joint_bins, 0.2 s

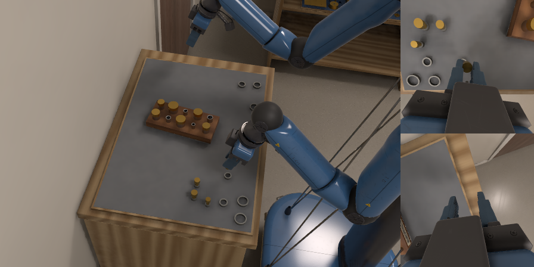R joints 16 25 97 3 -102 -6, 610 -358 114, 34 -5 -94, -16 -99 0, 40. L joints -21 -3 128 -4 -107 10, 428 97 79, 31 -5 -95, -16 -99 0, 19. Torso joints 697. Base. Camera 435 811 1070, 7 -62 -78, -99 -16 4

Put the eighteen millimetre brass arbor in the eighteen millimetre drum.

128 128 128 128 128 128 108 112 145 124 120 118 139 24 128 128 128 128
